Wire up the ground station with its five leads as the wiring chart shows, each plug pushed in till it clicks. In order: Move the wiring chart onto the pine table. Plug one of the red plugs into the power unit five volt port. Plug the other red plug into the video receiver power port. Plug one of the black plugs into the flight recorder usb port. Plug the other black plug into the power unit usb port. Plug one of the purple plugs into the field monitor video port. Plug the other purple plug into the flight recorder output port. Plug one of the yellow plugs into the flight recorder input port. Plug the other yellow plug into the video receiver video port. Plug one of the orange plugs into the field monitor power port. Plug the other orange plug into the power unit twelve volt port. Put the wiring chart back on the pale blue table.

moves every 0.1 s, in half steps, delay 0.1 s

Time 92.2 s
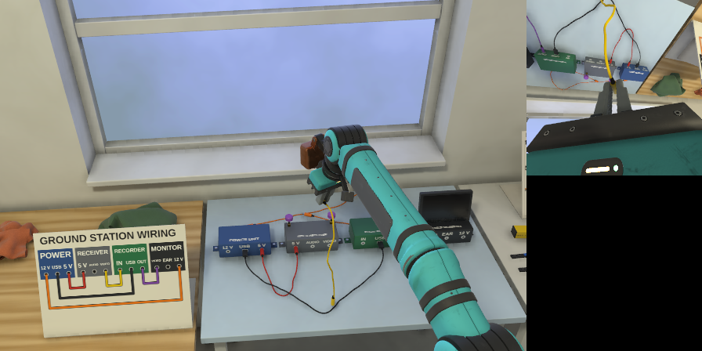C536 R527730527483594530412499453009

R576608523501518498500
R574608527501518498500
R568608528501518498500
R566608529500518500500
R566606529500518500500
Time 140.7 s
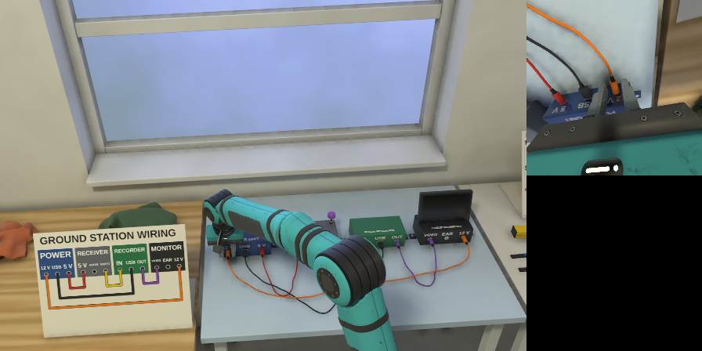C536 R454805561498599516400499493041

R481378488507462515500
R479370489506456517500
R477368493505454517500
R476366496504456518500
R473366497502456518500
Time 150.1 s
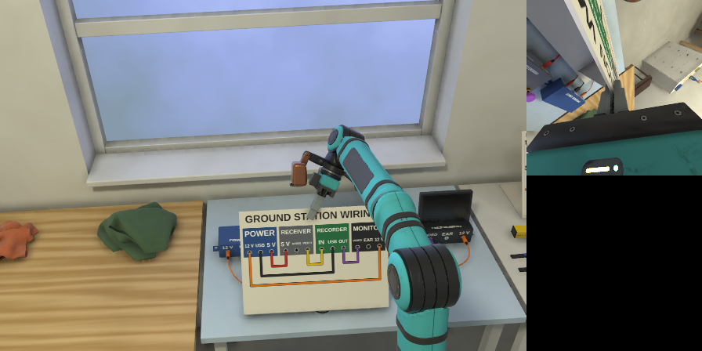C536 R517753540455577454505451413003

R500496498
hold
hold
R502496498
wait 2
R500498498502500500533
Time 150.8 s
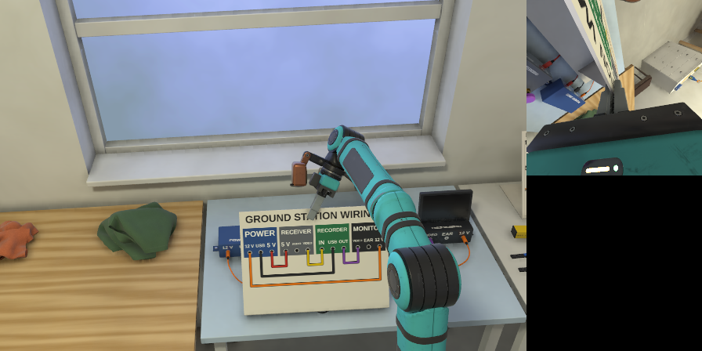C536 R517753540455576453505450413003

hold
R500498498500500498500
hold
hold
hold
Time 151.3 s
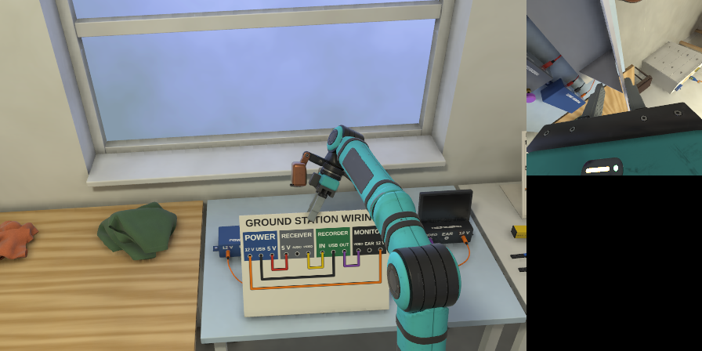C536 R517753540456577453505450413036

hold
hold
R502498496
hold
hold
R500498496
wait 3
R501478510
R501458526502500500500
R500434540508500500500
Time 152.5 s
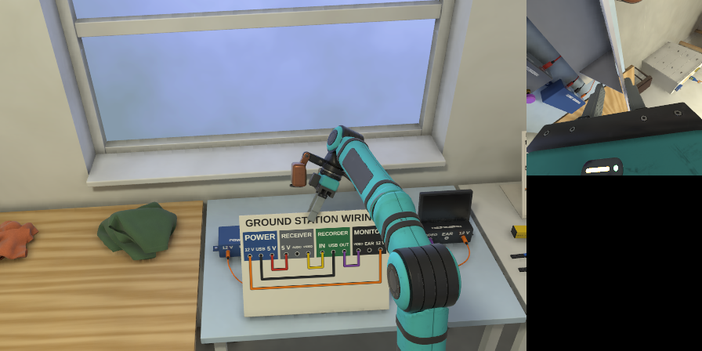C536 R517751541456577454505450413036

R497420544514500501500
R498410540522500501500
R496412532528500504500
R499426520526500503500
R499446512522500501500
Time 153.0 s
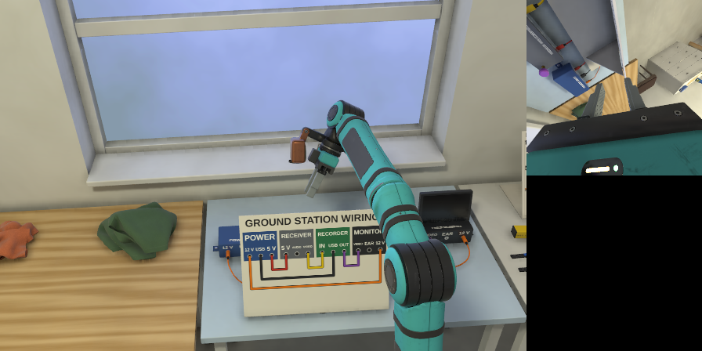C536 R516734550455582464506463407036

R500470506512500501500
hold
hold
hold
hold
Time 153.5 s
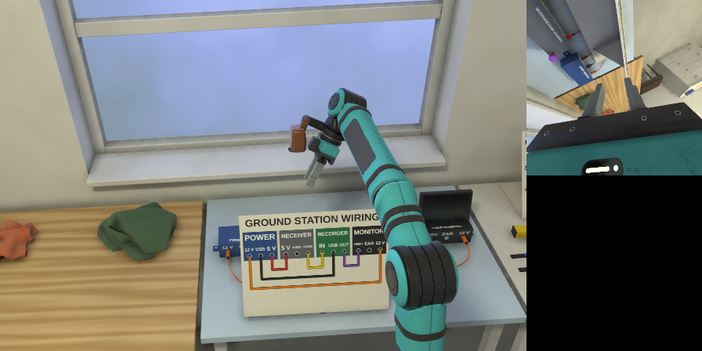C536 R516729551455584470506470405036

hold
hold
hold
hold
hold
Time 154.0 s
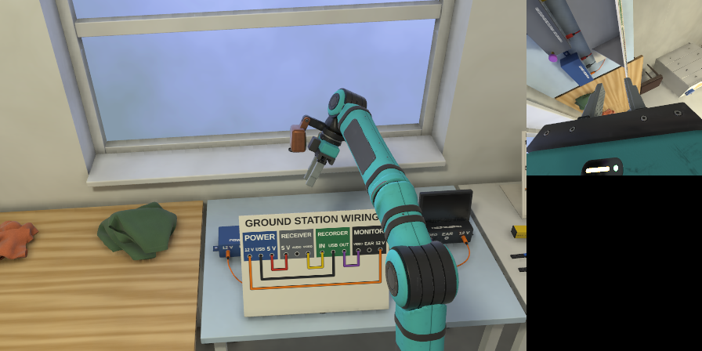C536 R516729551455584470506470405036

hold
hold
hold
hold
hold
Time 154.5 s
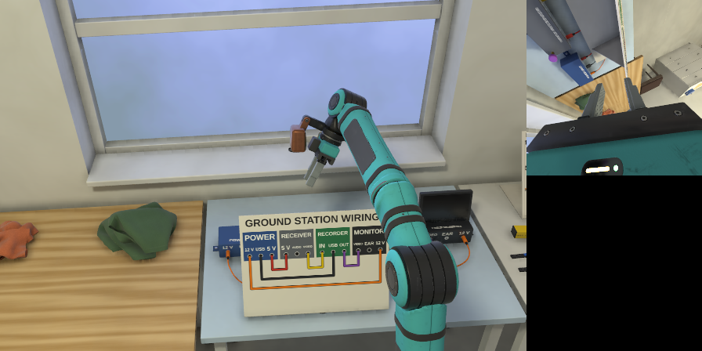C536 R516729551455584470506470405036

done
